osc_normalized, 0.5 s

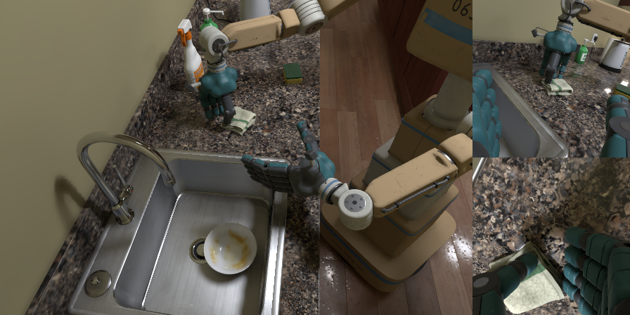R 581 -481 901, 6 7 -100, -14 -99 -8, 39, tips 0 -34 180, 43 31 183, 14 31 183, -14 31 183, -43 31 183. L 591 -168 992, 0 -99 -11, -97 -2 23, 156, tips 0 97 180, 43 -93 183, 14 -93 183, -14 -93 183, -43 -93 183. Camera 974 258 1650, -32 -56 -77, -81 58 -8

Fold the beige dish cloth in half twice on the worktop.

[0.005, -0.013, 0.124, -0.021, 0.015, -0.091, 0.33, 0.000, -0.038, -0.003, 0.000, 0.035, 0.001, 0.000, 0.035, 0.001, 0.000, 0.035, 0.001, 0.000, 0.020, -0.004, 0.004, -0.001, -0.003, 0.000, 0.000, 0.000, -1.00, 0.000, 0.000, 0.000, 0.000, 0.000, 0.000, 0.000, 0.000, 0.000, 0.000, 0.000, 0.000, 0.000, 0.000, 0.000]
